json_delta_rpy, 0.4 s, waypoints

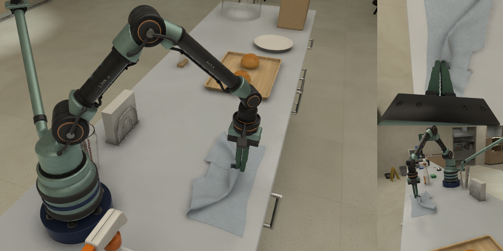R 445 -62 55, 0 0 -100, -72 69 0, 3. Camera 47 -614 705, 32 73 -60, 92 -40 -1

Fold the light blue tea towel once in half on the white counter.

{"arm": {"position": {"x": 3.4, "y": -2.4, "z": -35.2}, "rotation": {"roll": 0.0, "pitch": -0.5, "yaw": 0.0}, "grip": 0.06}}
